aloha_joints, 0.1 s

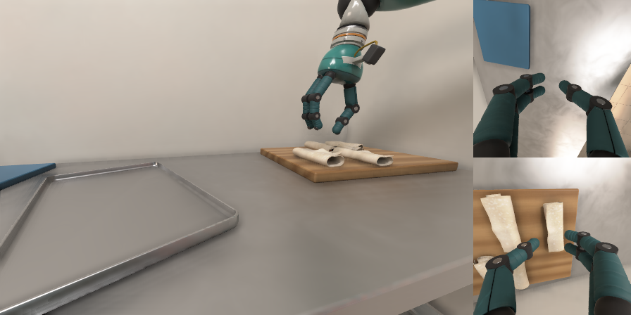R joints 122 93 -89 100 115 -82 -55, 503 -330 947, 2 19 -98, 6 98 19, 39, tips 0 -29 146, 12 27 147, -12 27 147. L joints 121 107 -79 120 104 -87 44, 442 367 982, 17 1 -99, -98 -6 -17, 21, tips 0 20 145, 12 -19 147, -12 -19 146. Torso joints 382. Base. Head -18 12. Camera 184 -29 959, 93 -30 -21, -31 -95 0
[2.110, 1.868, -1.374, 2.088, 1.810, -1.526, 0.768, 0.17, 0.000, 0.020, 0.145, 0.012, -0.019, 0.147, -0.012, -0.019, 0.146, 2.123, 1.628, -1.546, 1.744, 2.001, -1.434, -0.954, 0.31, 0.000, -0.029, 0.146, 0.012, 0.027, 0.147, -0.012, 0.027, 0.147, 0.382, 0.000, 0.000, 0.000, -0.313, 0.209]

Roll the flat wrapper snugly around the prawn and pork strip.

[2.110, 1.868, -1.374, 2.088, 1.810, -1.526, 0.768, 0.17, 0.000, 0.020, 0.145, 0.012, -0.019, 0.147, -0.012, -0.019, 0.146, 2.167, 1.604, -1.536, 1.758, 1.951, -1.515, -0.883, 0.62, 0.000, -0.049, 0.146, 0.012, 0.047, 0.147, -0.012, 0.047, 0.146, 0.382, 0.000, 0.000, 0.000, -0.312, 0.209]
